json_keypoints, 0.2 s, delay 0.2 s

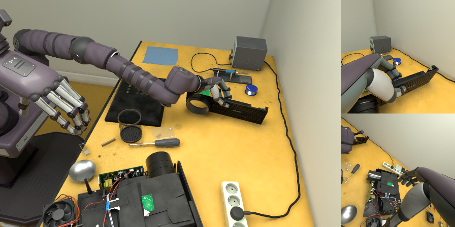R 533 -361 1129, 0 0 -100, 100 0 0, 114, tips 15 -24 137, 21 109 141, 4 109 141, -13 110 136, -28 111 118. L 930 83 862, 64 -6 -76, -28 -94 -17, 0, tips 16 -33 139, 21 -49 140, 5 -47 140, -13 -45 136, -28 -47 121. Camera 823 -684 1493, -11 72 -69, 98 17 3
{"right": {"points": [533.6, -361.2, 1249.0, 466.3, -361.0, 1129.2, 600.5, -360.9, 1128.9], "thumb": [15.0, -24.4, 137.4], "index": [21.1, 109.2, 140.6], "middle": [3.9, 109.5, 140.5], "ring": [-12.6, 110.0, 135.9], "little": [-28.1, 111.1, 118.2]}, "left": {"points": [853.2, 89.4, 953.4, 927.6, 73.1, 860.1, 933.4, 92.3, 863.6], "thumb": [15.7, -32.5, 139.4], "index": [20.9, -48.7, 140.5], "middle": [4.6, -47.1, 139.7], "ring": [-12.6, -45.3, 135.6], "little": [-27.6, -46.5, 121.0]}}

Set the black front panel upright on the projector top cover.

{"right": {"points": [533.4, -361.1, 1249.0, 466.2, -361.0, 1129.1, 600.4, -361.0, 1129.0]}, "left": {"points": [831.2, 96.9, 992.9, 904.3, 76.2, 899.5, 911.2, 94.6, 903.0], "thumb": [15.7, -48.5, 134.4], "index": [19.9, -40.7, 137.5], "middle": [4.7, -43.3, 138.1], "ring": [-12.2, -43.5, 134.7]}}
